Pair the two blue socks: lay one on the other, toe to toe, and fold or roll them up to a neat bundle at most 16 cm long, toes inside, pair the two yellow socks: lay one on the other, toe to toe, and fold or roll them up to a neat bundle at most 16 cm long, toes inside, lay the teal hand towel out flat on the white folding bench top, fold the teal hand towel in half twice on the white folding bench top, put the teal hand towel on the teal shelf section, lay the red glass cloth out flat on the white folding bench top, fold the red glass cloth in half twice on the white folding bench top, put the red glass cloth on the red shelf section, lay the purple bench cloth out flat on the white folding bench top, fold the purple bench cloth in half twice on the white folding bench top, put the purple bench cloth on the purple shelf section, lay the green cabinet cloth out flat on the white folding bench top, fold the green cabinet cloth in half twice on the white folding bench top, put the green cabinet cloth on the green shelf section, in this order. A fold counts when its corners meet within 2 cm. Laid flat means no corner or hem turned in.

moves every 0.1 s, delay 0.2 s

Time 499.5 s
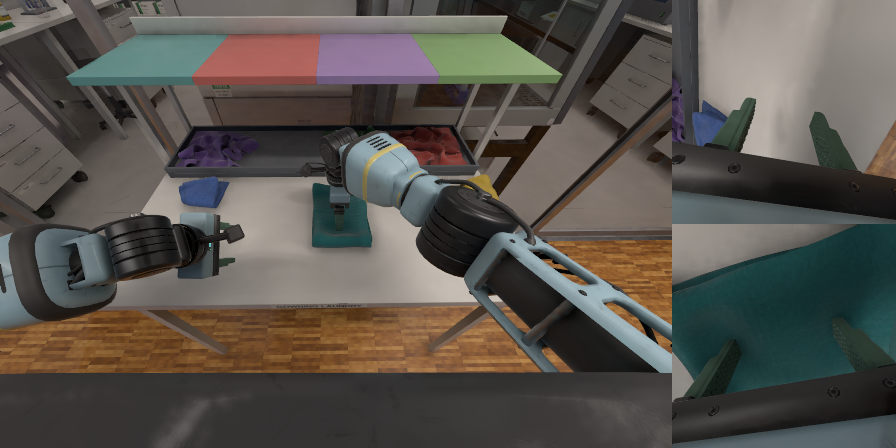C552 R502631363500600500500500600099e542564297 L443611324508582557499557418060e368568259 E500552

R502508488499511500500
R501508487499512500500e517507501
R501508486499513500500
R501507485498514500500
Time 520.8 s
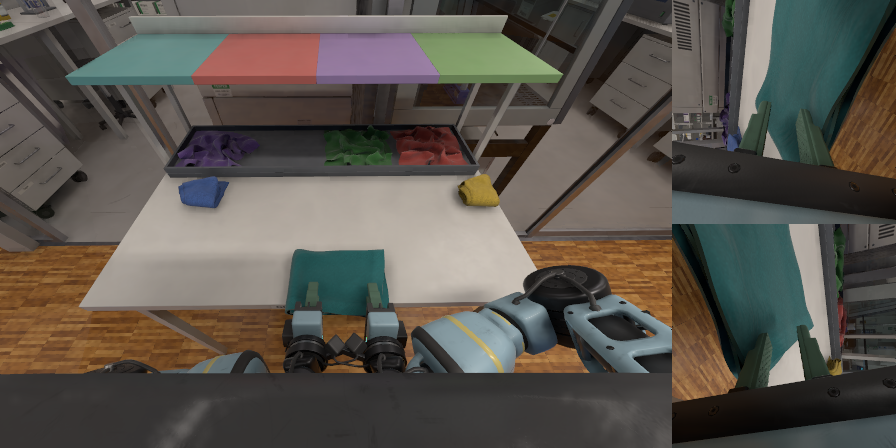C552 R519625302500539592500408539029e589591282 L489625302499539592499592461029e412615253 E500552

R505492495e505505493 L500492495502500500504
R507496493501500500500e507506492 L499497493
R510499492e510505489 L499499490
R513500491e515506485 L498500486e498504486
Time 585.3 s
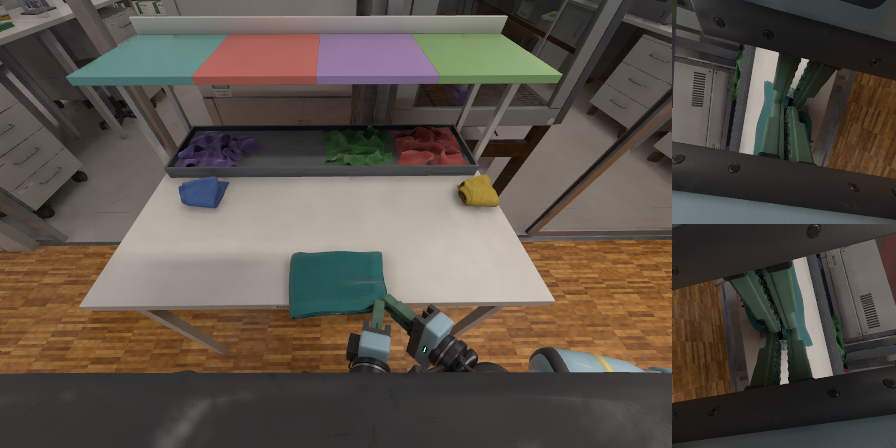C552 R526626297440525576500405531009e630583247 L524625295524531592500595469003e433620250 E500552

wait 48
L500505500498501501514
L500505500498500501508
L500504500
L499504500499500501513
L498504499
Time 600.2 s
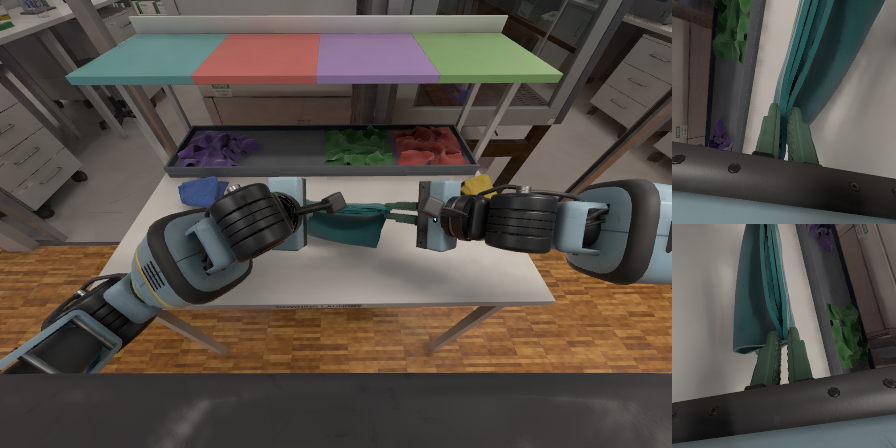C552 R526590331440555558500428569009e629545270 L487590332517569571500572430010e413594280 E500552

R501494510497500500500 L500494511497500500500
R501496507 L500496507498500500500
R501498503499500500500
hold
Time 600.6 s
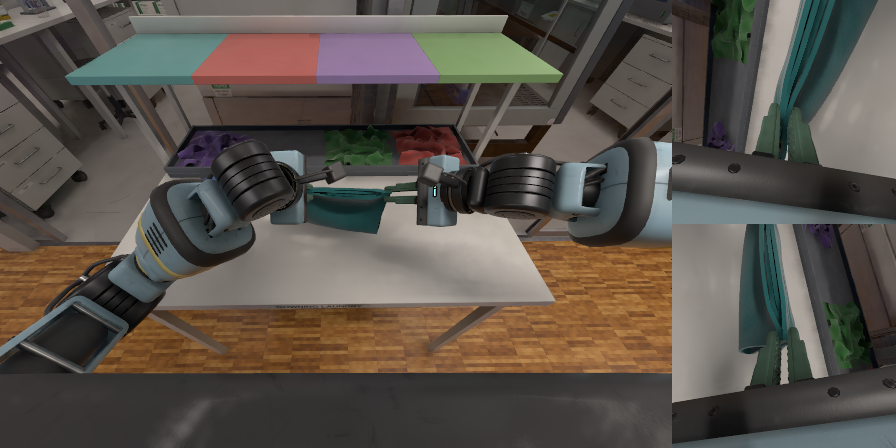C552 R526586337440558555501432573009e627539273 L487586339517573566500567426010e416590284 E500552

hold
R500500500
hold
L499500500
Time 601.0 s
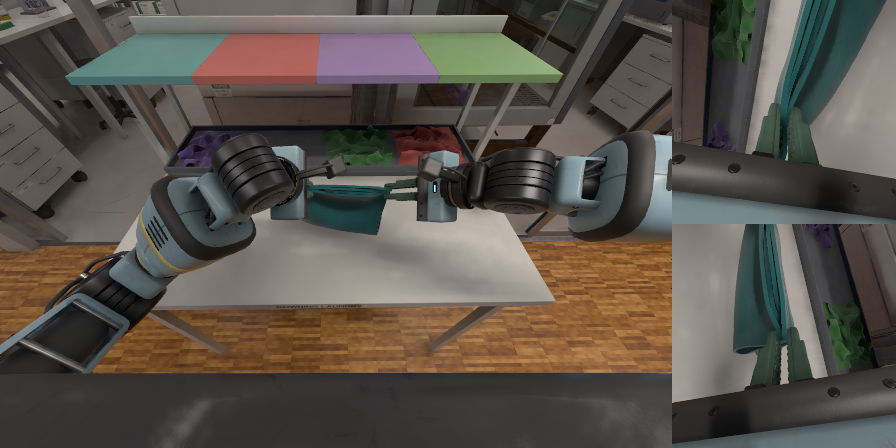C552 R526585338440559554501433574009e627539273 L487585340517573566500567426010e416590285 E500552

hold
hold
hold
hold
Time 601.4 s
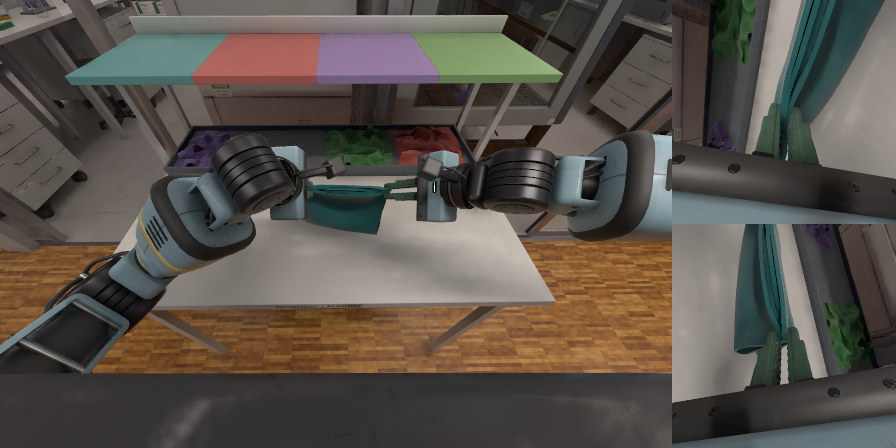C552 R526585338440559554501433574009e627539273 L487585340517573566500567426010e416590285 E500552

hold
hold
hold
hold
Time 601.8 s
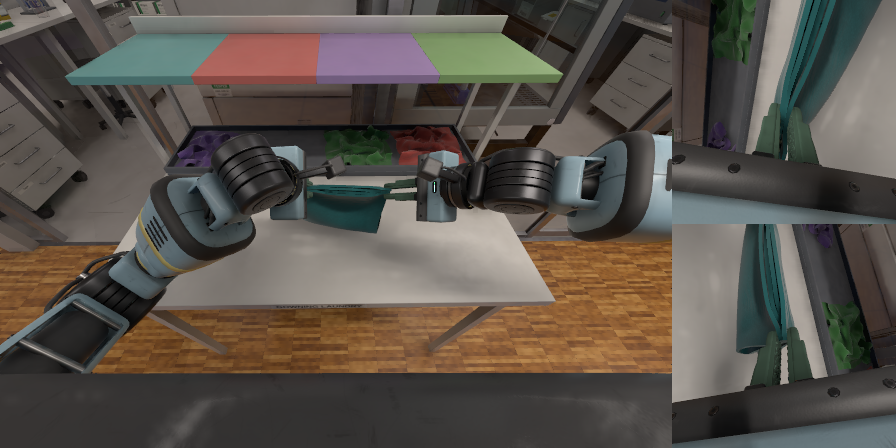C552 R526585338440559554501433574009e627539273 L487585340517573566500567426010e416590285 E500552

hold
hold
hold
R500503499 L500503499
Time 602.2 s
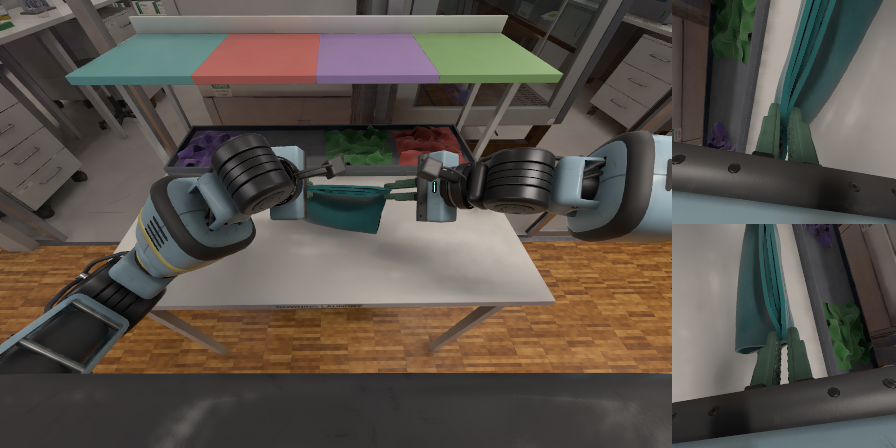C552 R526585338440559554501433574009e627539273 L487585340517573566500567426010e416590285 E500552

R500506498500500499500e500500500 L500506497
R500510496501500499500e500504500 L500509495500500500500
R499513494e501509500 L500511493501500500500
R499516493502500500500e501513499 L500516491502500500500e493508493
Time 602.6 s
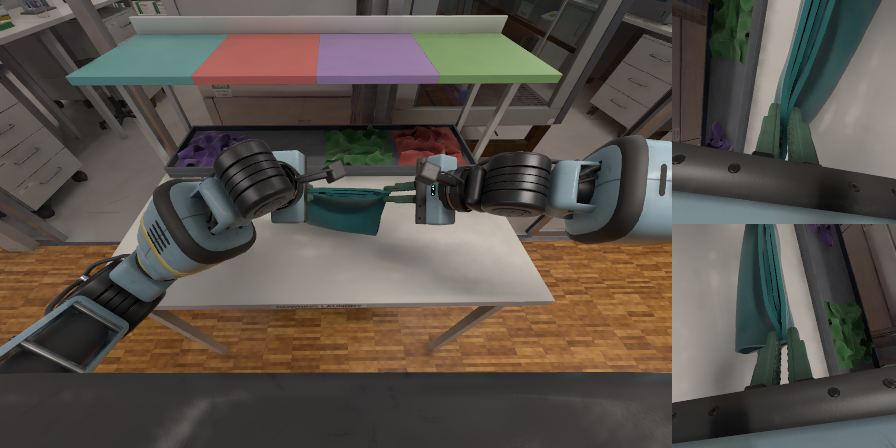C552 R526587338440559554500432574009e627540273 L487588339517573566500567426010e416591284 E500552

R500515493e502514497 L500515491502500500500e492506490
R500515492503500500500e502515496 L500515490502500500500
R500518489503500500500 L500518488503500500500
R500518487504500500500 L500517486504500500500
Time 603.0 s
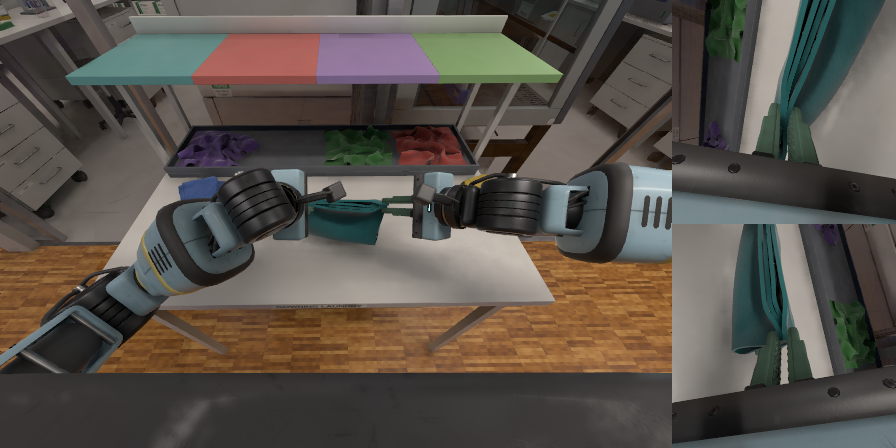C552 R526593334440558556500430572009e627544273 L487593336517571568500569428010e413594281 E500552

R500518485505500500500 L500517485504500500500
R500520484505500500500 L500519485505500500500
R500520484505500500500 L500520485506500500500
R500521484506500500500 L500521485506500500500
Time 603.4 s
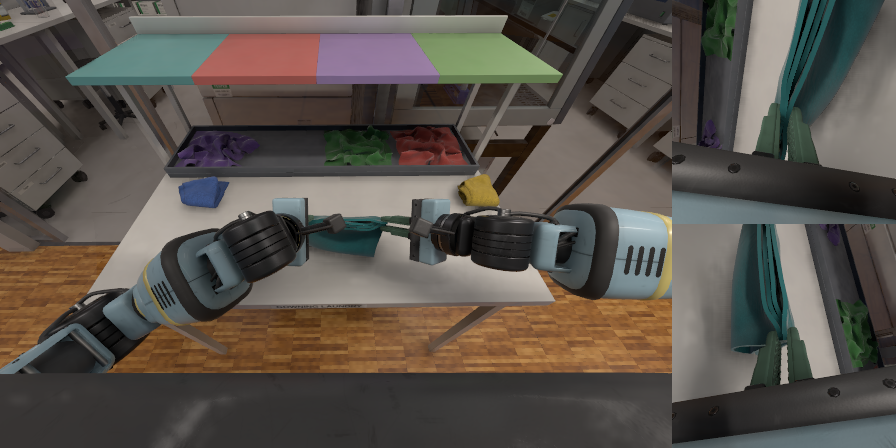C552 R526601329440554559500426567009e629553270 L487601329517567572500573432010e410599275 E500552

R500522484506500500500 L499522484506500500500
R501522484507500500500 L500522483507500500500
R500521484507500500500 L499522484507500500500
R500521485506500500500 L500521485507500501500
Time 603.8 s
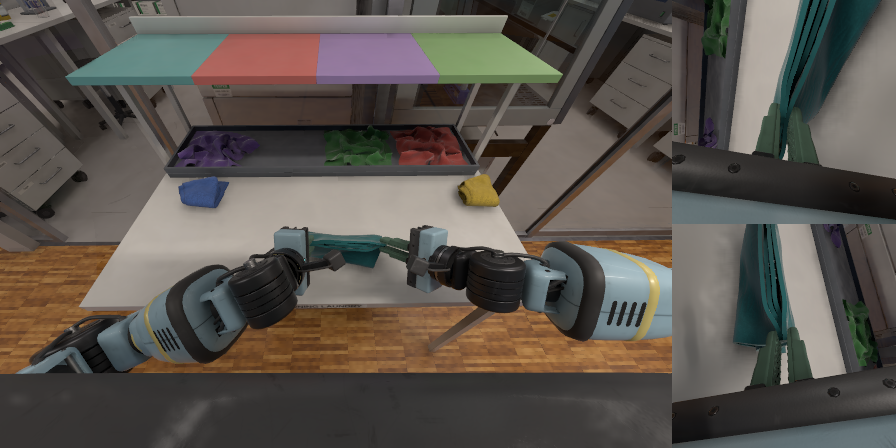C552 R526611322440549564500420560009e630563265 L486610323517560578500579439010e406604267 E500552

R500519486506500500500 L500519486506500500500
R501517486505500500500 L501517486505500500500
R500515487505500500500 L500515486505500500500
R500514488504500500500e499512491 L500514487505500500500
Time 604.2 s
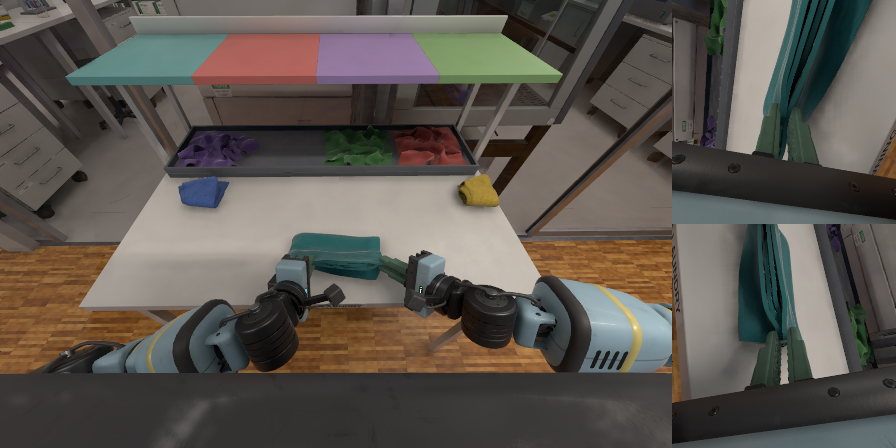C552 R526619315440543568499415553009e630573259 L486619316517553583500584446010e403608258 E500552

R500513488504500500500e499510492 L500513488504500500500
R501511488503500500500 L500511490503500500500
R500509489502500500500 L500509490502500500500
R500507489 L500507490e498501495
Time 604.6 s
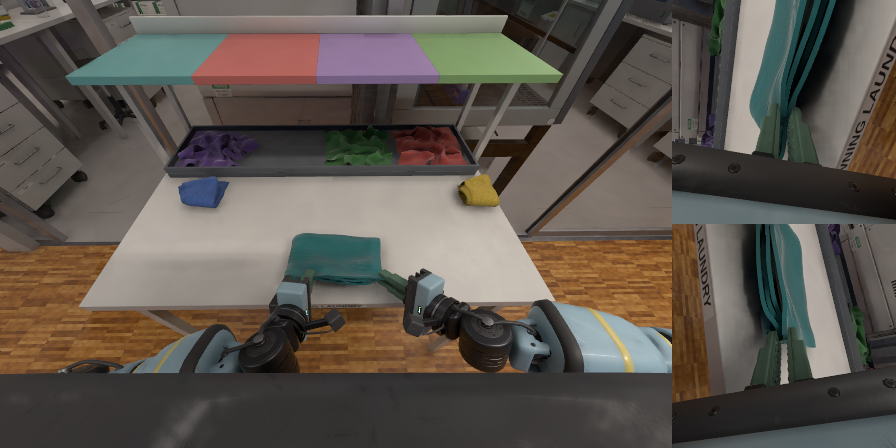C552 R526625310440539570499412548009e630578254 L487625311517548586500587451010e402611252 E500552

R500506489 L500506489
R500506489 L500505490
R500505491 L500505490
R500504493 L500503492
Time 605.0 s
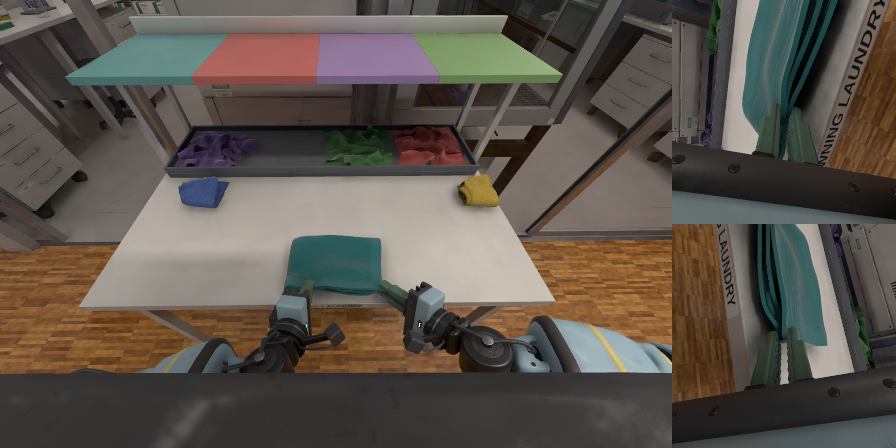C552 R526628305440538571499412547009e630581251 L487628306517547587500588452010e401612249 E500552

R500503495 L500502494
R500502497
hold
hold
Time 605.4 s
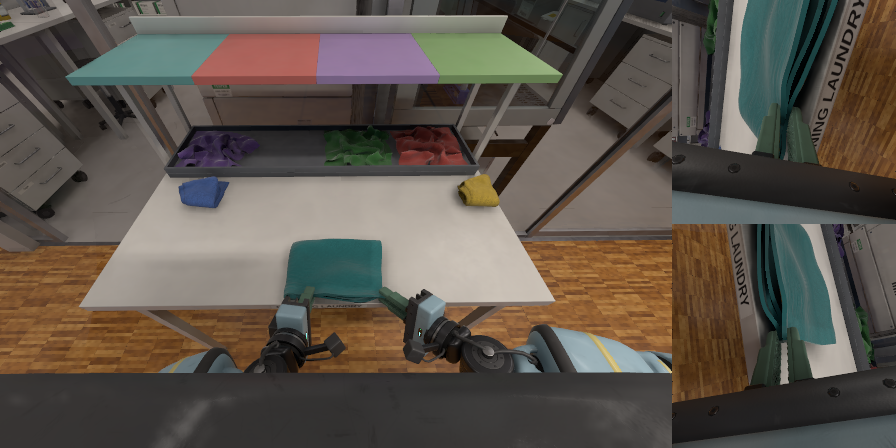C552 R526630302440538571499412547009e630583249 L487629303517547587500588452010e401613246 E500552

L500500501500500500514
L500499501500500500511
L501498502
L501497503501500500508
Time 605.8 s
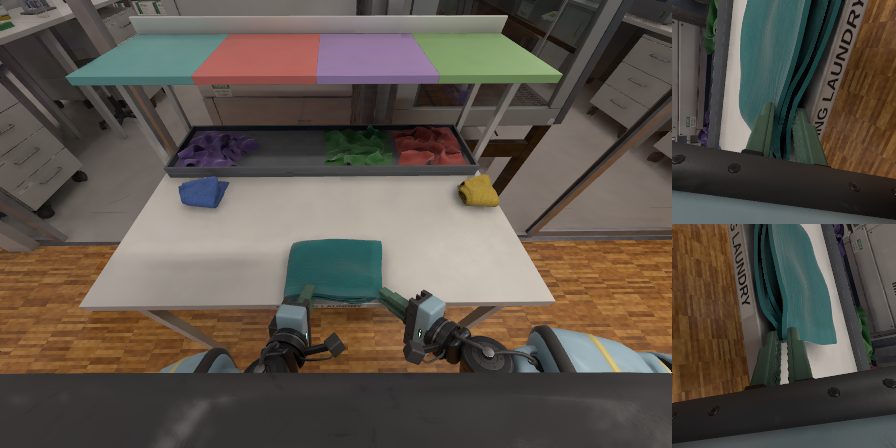C552 R526630302440538571499412547009e630583249 L487629303517547587500588452023e401613246 E500552

R500500500500500501500 L500496503
R500500500500500501504 L500497501500500500509
L500498499
R501498501500500500507 L500499496
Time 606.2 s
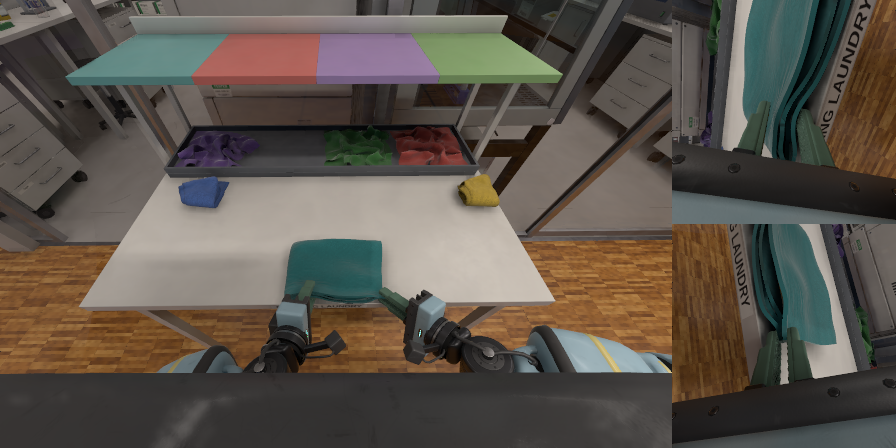C552 R526630302440537571500412547010e630583249 L487628304517546587500588453032e401613247 E500552

R500497502 L500499493
R500498502500500500510 L500500491500500500503
R500497503 L500500491
R500500501499501500503 L500500491
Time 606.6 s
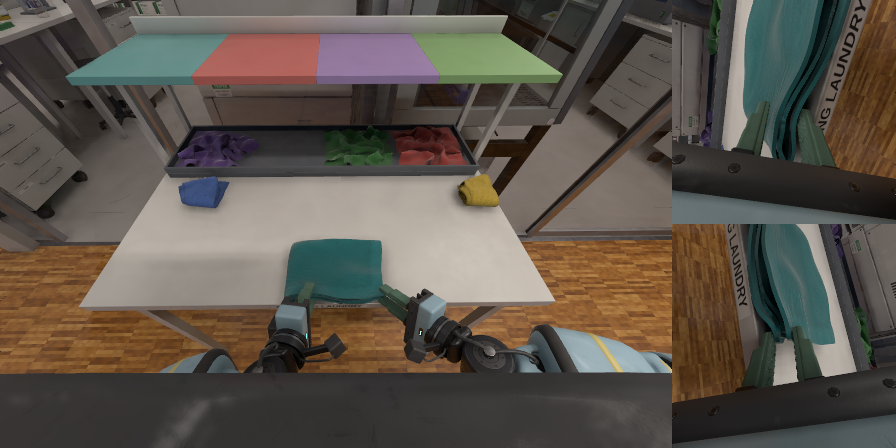C552 R526628303440537571500411546025e630582249 L487627302517547587500588453035e401613246 E500552

R501500499 L500499492
R501500496 L501499492
R501500493 L500499493
R500500490500499500503 L500499494
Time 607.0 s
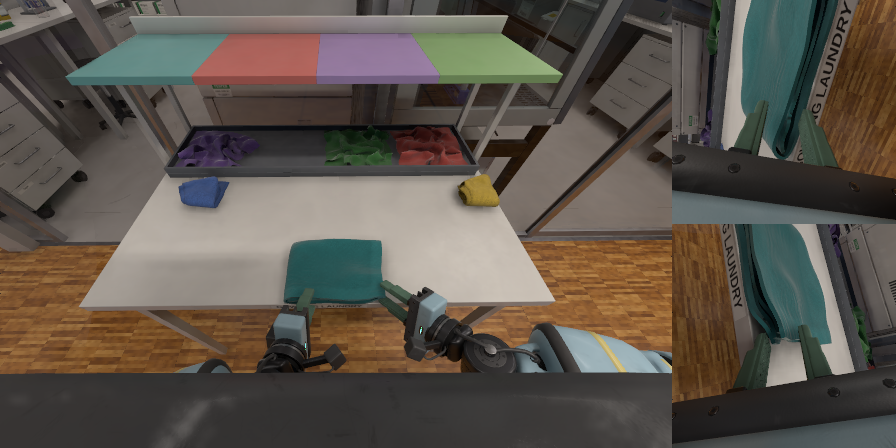C552 R526628303440537571501412547031e630582249 L487627298517547587500588453035e401614244 E500552

R500500490 L500499495
R501500489 L500499495
R502498490 L500498495
R503496491 L500497496e500499502
